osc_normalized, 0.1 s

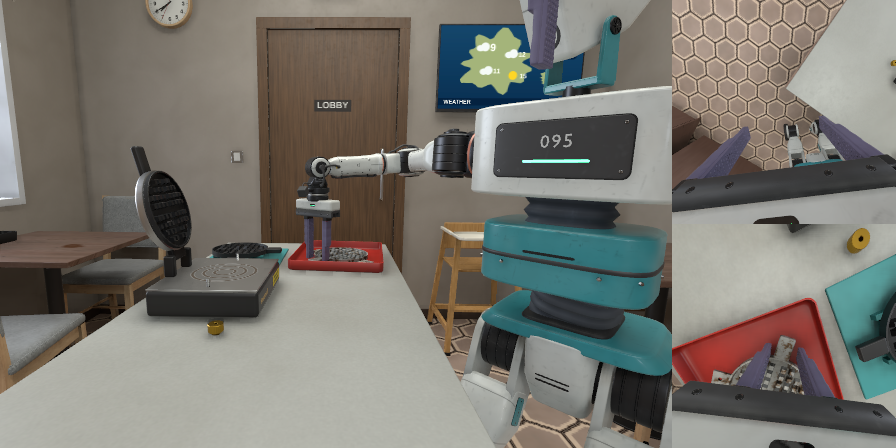R 143 -617 28, 0 0 -100, 23 -97 0, 48. L 475 157 387, 0 0 -100, 0 -100 0, 128. Base. Camera 829 217 290, -67 -73 -15, -74 67 1

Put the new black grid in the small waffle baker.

[0.001, -0.005, 0.052, 0.000, 0.000, 0.166, 0.26, 0.000, 0.000, 0.000, 0.000, 0.000, 0.000, -1.00, 0.000, 0.000, 0.000]
